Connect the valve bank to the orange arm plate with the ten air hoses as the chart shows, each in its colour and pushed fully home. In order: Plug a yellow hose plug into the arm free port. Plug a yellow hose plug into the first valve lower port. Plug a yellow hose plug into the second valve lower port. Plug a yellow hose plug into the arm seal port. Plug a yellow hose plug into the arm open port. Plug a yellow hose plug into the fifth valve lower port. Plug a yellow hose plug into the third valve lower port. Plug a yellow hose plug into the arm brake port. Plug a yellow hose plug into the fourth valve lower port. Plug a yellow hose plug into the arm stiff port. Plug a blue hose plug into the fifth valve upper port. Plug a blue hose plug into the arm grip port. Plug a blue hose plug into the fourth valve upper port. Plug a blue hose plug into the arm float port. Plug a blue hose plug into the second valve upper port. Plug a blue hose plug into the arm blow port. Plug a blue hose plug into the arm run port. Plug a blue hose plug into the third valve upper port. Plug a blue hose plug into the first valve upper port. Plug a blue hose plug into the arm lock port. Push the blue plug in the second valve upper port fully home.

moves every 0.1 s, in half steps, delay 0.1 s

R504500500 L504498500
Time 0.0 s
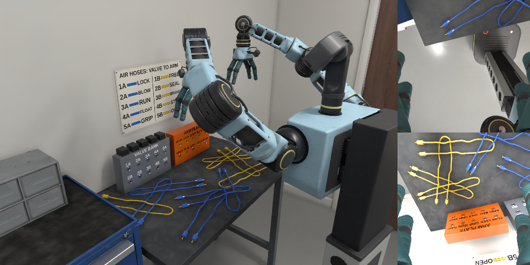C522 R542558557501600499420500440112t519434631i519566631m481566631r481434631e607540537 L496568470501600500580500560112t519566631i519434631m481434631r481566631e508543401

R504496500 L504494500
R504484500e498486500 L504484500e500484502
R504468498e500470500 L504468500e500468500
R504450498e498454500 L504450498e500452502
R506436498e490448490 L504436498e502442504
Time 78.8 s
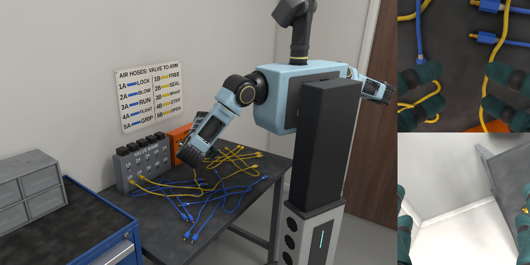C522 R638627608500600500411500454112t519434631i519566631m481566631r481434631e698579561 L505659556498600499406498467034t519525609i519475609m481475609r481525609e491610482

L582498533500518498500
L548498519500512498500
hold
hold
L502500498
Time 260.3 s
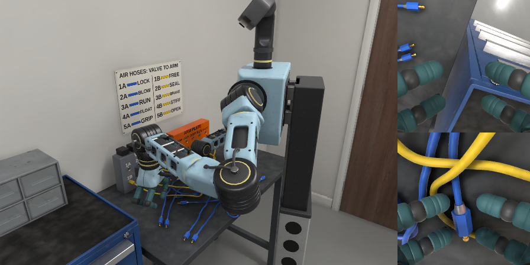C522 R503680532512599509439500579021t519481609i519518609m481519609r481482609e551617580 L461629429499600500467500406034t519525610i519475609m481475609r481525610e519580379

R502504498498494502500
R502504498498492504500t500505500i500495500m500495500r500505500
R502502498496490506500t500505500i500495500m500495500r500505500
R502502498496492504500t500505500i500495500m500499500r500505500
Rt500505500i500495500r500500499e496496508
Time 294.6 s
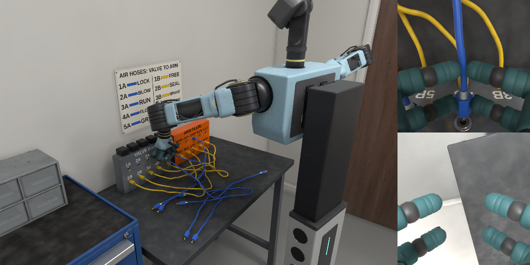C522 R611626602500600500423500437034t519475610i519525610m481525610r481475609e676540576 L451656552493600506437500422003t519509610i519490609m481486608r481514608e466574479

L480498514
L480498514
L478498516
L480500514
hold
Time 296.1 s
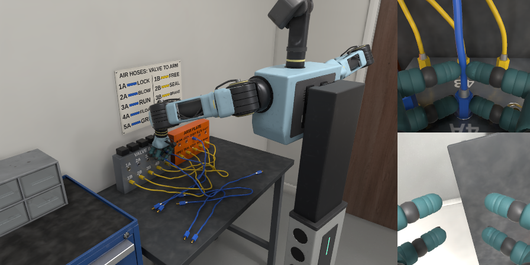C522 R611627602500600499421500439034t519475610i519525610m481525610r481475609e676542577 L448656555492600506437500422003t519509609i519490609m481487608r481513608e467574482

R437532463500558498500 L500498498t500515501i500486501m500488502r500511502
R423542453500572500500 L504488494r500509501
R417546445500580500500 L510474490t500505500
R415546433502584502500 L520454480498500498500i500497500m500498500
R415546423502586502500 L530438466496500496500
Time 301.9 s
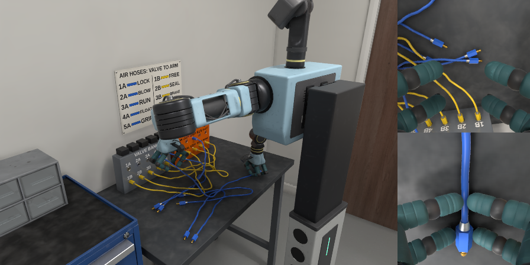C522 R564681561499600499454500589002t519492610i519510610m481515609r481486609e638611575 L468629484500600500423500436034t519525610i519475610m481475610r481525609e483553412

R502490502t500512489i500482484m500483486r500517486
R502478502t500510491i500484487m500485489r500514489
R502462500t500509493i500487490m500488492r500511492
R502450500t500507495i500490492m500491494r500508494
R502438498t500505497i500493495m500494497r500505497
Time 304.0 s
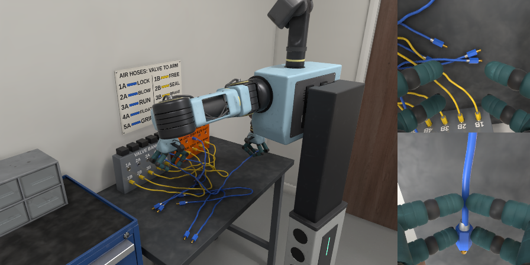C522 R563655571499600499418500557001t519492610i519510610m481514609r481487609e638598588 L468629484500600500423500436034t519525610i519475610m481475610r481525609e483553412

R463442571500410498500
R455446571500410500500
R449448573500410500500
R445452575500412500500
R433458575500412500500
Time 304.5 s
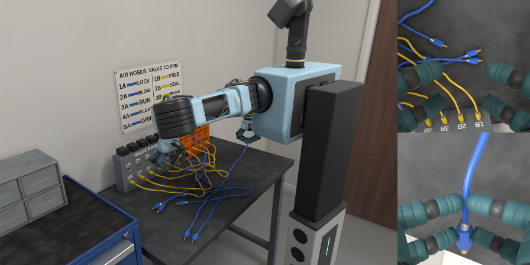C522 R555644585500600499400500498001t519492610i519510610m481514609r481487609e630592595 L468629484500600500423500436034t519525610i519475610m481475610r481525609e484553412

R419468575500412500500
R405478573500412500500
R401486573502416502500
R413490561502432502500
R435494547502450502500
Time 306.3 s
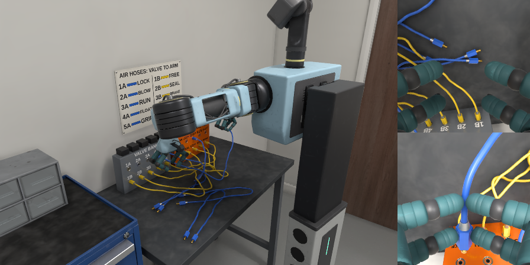C522 R531638605501600500430500429001t519492610i519510610m481514609r481487609e607585597 L468629484500600500423500436034t519525610i519475610m481475610r481525609e484553411

R516500504 B501501505
R520500506500504500500 B501501507
R526498508 B502502508
R530498508500504500500 B502503509
R532498510498504500500 B502503510
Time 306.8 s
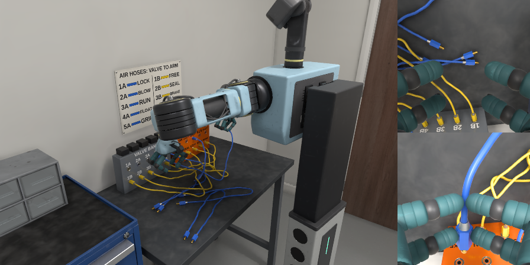C522 R530638605501600500430500428001t519492610i519509610m481514609r481487609e606585598 L467629481500600500425500434034t519525610i519475610m481475610r481525609e485553409

R534500512498506500500 B502503511
R538498511498506500500 B502503513
R544500513500508500500 B502503514
R548498513500508500500 B503503515
R550500515500508500500 B503504516
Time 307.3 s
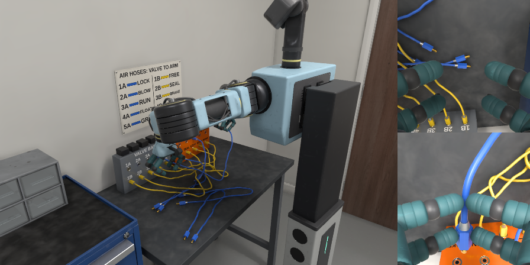C522 R529638604501600499430500428001t519492610i519509610m481514609r481487609e606585600 L465629475500600500428500431034t519525610i519475610m481475610r481525609e486553404

R552500517500508498500 B503504517
R554500517500510498500 B504504518
R558498517500510498500e552486509 B504505519
R562500519500510500500 B504505520
R564498519500510500500 B504505520
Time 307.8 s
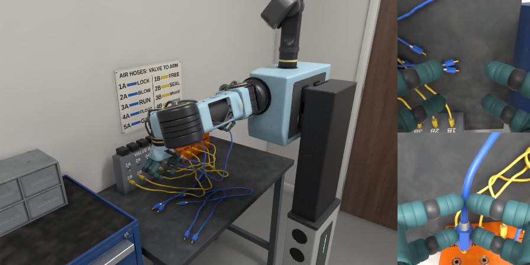C522 R529638604501600500431500428001t519492609i519509610m481514609r481487609e606584603 L463629466500600500433500426034t519525610i519475610m481475610r481525609e489553397

R566498519500512500500 B504505521
R570500521498512500500 B504506522
R570500521498512498500 B504506523
R572498523500512498500 B504506523
R574498523500512498500 B504505524
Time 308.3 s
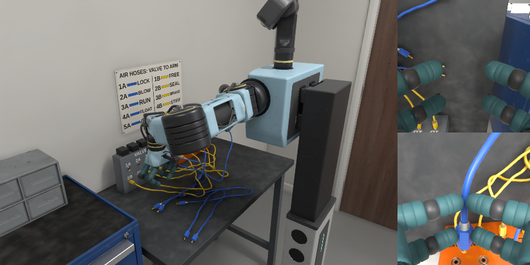C522 R529638604501600499431500428001t519492609i519509610m481514609r481487609e605580606 L462629457500600500438500421034t519525610i519475610m481475610r481525609e493553389

R576500523500512500500 B505505524
R576500525500512500500 B505506525
R578500525500514500500 B505507525
R578498523500514498500 B504506525
R578498523500514498500 B504506525
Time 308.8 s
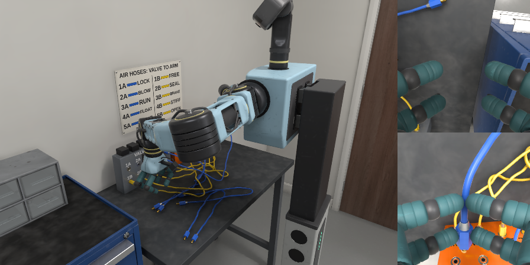C522 R529638604500600500431500428001t519492609i519509610m481514609r481487609e605573608 L461629446500600500446500416034t519525610i519475610m481475610r481525609e498553381

R580498525498514500500 B505506526
R580500525498514500500 B505507526
R578498525498512500500 B505506526
R578498525500512498500 B505506525
R580498525500514498500 B505506525
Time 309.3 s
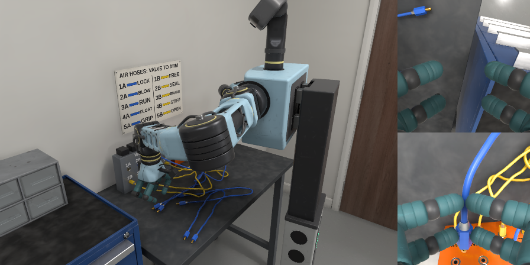C522 R528638604501600499431500428001t519493609i519509609m481514609r481487609e602562608 L461629434500600500454500411034t519525610i519475610m481475610r481525609e504553373

R578500525500514498500 B504506525
R578498523500514500500 B504506525
R578498523500512500500 B505506525
R576498523500512500500 B505506524
R572500523500512498500 B504506523
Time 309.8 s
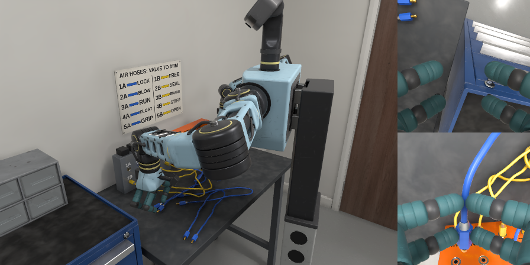C522 R529638604501600500431500428001t519493609i519509609m481514609r481488609e597549605 L463629421500600500463500407034t519525610i519475610m481475610r481525609e511553365

R572500523500512498500 B504506523
R572498521500512500500 B504506523
R570498521500512500500 B504505522
R566498521498512500500 B504505521
R564498521498512500500 B504505520
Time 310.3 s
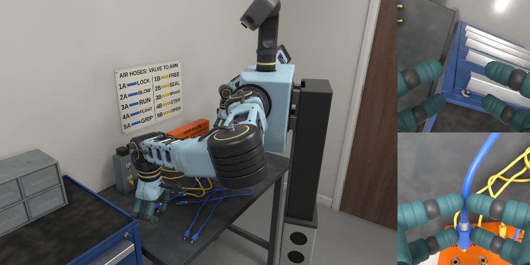C522 R529638604501600500431500428001t519493609i519509609m481513609r481488609e590539601 L465629412500600500470500405034t519525610i519475610m481475610r481525609e518553359

R560498521500510500500m500497498 B504505519
R558498517500510500500 B503504518
R556498517500508498500 B503504517
R554498515500510498500 B503504516
R550500515500508500500 B503504516
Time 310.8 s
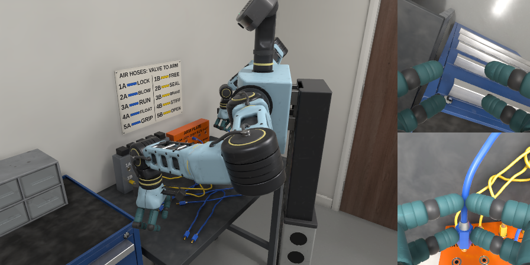C522 R529638604501600499431500428001t519493609i519509609m481513609r481488608e584532596 L467629403500600500477500403034t519525610i519475610m481475610r481525609e523553355

R546500513500508500500 B503503515
R542500513500506500500 B503503513
R540498513500506500500 B502503512
R536500512500506500500 B502503511
R532498510502506500500 B502502509
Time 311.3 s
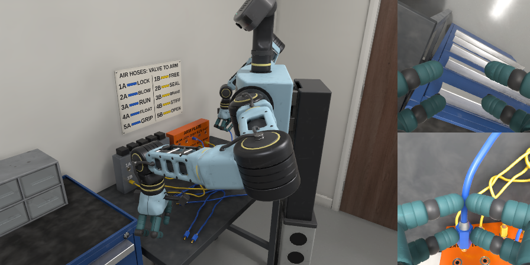C522 R529638605501600499430500428001t519493609i519509609m481513609r481488608e580528593 L469629397500600500482500402034t519525610i519475610m481475610r481525609e528553352

R528500510 B502502508
R524500508500504498500 B501502507
R520500508500504498500 B501502506
R516498504 B501501504
R512498504500502500500 B501500503
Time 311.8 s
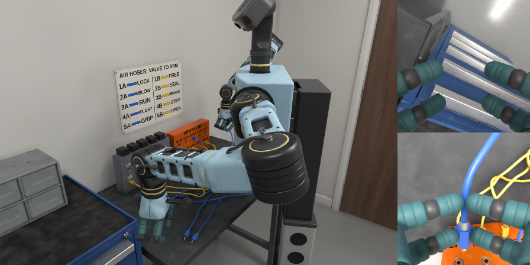C522 R530638605501600500430501429001t519493609i519509609m481513609r481488608e578526591 L470629394500600500484500401034t519525610i519475610m481475610r481525609e530553350

R508498502
R506500502
hold
hold
hold
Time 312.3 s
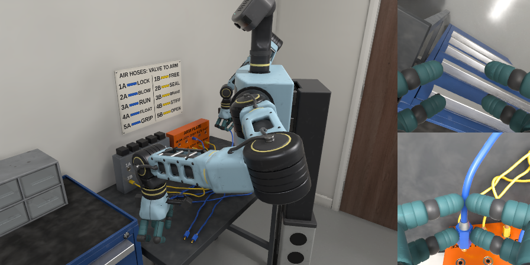C522 R531638605501600499430500429001t519493609i519509609m481513609r481488608e578526591 L470629394500600500485500401034t519525610i519475610m481475610r481525609e530553350

hold
R492502512500496500500
R480506530500492502500
R463514561502486502500
R449524585502482504500
R443538589504482504500
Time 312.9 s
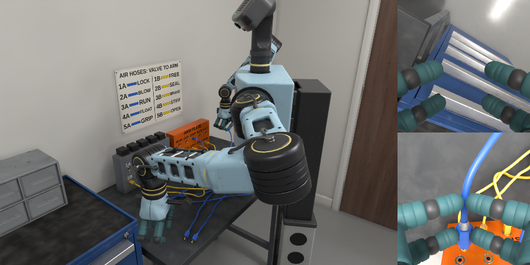C522 R527640611501600500433500425001t519493609i519509609m481513609r481488608e575530594 L470629394500600500485500401034t519525610i519475610m481475610r481525609e530553350

R443554581504486504500
R453564559504490502500
R463566541
R476554522
R486538512
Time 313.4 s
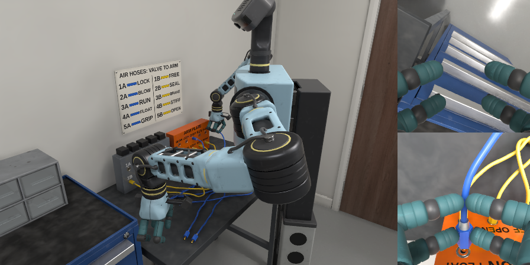C522 R517651624499600501440500420001t519493609i519509609m481513609r481488608e567544601 L470629394500600500485500401034t519525610i519475610m481475610r481525609e530553350

R494520506
hold
hold
hold
hold
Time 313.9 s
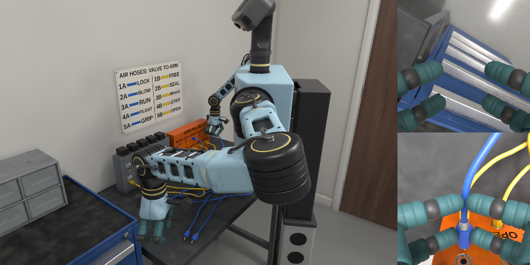C522 R516654626499600502440501420001t519493609i519509609m481513609r481488608e565546602 L470629394500600500485500401034t519525610i519475610m481475610r481525609e530553350

hold
R502498498
R500498496
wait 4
R500498502504504506500
R498496504506506512500
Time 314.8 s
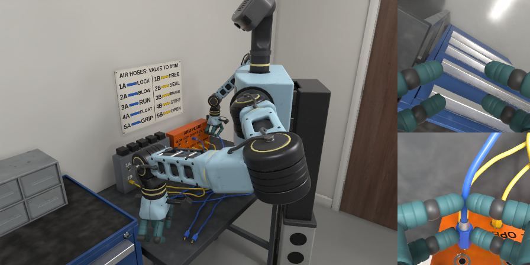C522 R515654625499600502440501420001t519493609i519509609m481513609r481488608e565546602 L470629394500600500485500401034t519525610i519475610m481475610r481525609e530553350

R496496504
R494496506
R490498506
R486498510
R484498512
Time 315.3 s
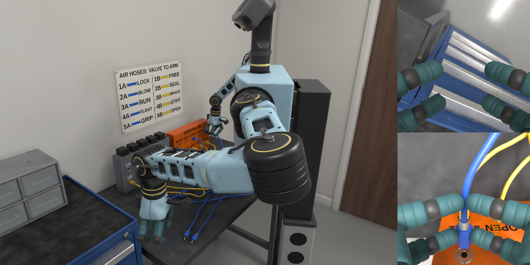C522 R514654627494600504438500422001t519493609i519509609m481513609r481488608e566545602 L470629394500600500485500401034t519525610i519475610m481475610r481525609e530553350

R482498514
R482498514
R482498516
R482498516502500502500
R482498518
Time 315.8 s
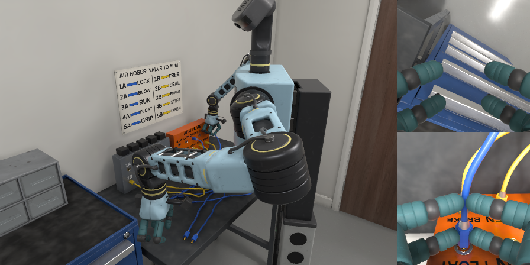C522 R511654629494600504438500422001t519493609i519509609m481512608r481488608e564548602 L470629394500600500485500401034t519525610i519475610m481475610r481525609e530553350

R484500514
hold
R496500504500500500500
R502500498
R504500496
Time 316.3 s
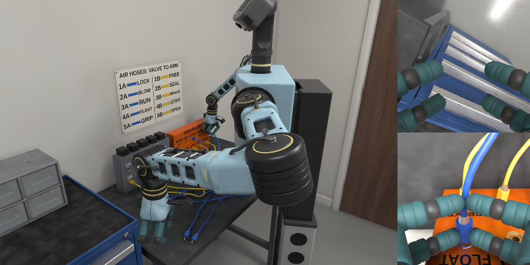C522 R509653630493600505438500422000t519493609i519509609m481512608r481489607e564548602 L471629394500600500485500401034t519525610i519475610m481475610r481525609e530553350

hold
R502500498
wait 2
Rt500502498i500496497m500499499r500501499
Rt500496499i500502498m500502500r500497500
Rt500490500i500508499m500506501r500493501
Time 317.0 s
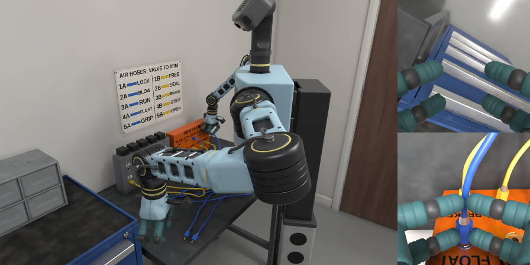C522 R510654630493600505438500422002t519492609i519510609m481512607r481488607e564548602 L470629394500600500485500401034t519525610i519475610m481475610r481525609e530553350

Rt500488501i500510500m500507502r500492502
Rt500491501
Rt500496500
hold
Rm500501500
R506500496498500498500
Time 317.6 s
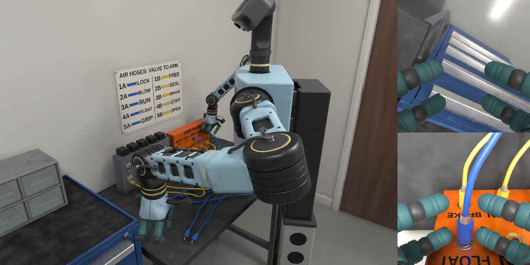C522 R510654630494600505438500422023t519480609i519520609m481519609r481481609e564548602 L470629394500600500485500401034t519525610i519475610m481475610r481525609e530553350

R512502490496500494500
R518506484494500490500
R520506480492500488500
R518506482492500488500
hold
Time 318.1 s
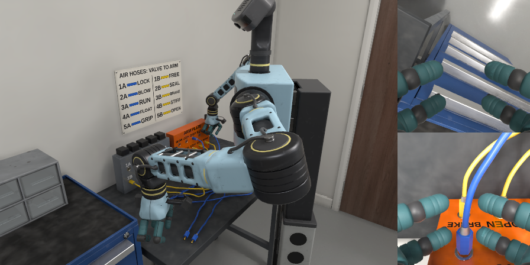C522 R512655627499600501438500422023t519480609i519520609m481520609r481481609e564548603 L470629394500600500485500401034t519525610i519475610m481475610r481525609e530553350

hold
R504500498
hold
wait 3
R502498500500502500500t500505500i500495500m500495500r500505500
R504500500
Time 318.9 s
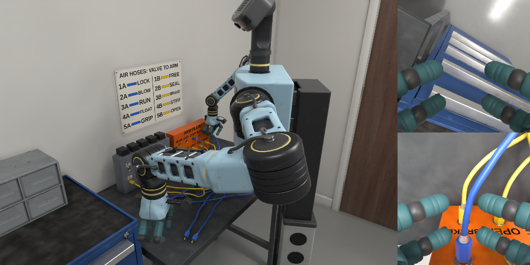C522 R513655627501600500437500422021t519481609i519519609m481519609r481481609e563549603 L470629394500600500485500401034t519525610i519475610m481475610r481525609e530553350

Rt500505500i500495500m500495500r500505500
R504500500t500505500i500495500m500495500r500505500
Rt500505500i500495500m500495500r500505500
Rt500505500i500495500m500500499r500505500
Rt500505500i500495500m500501500r500501500
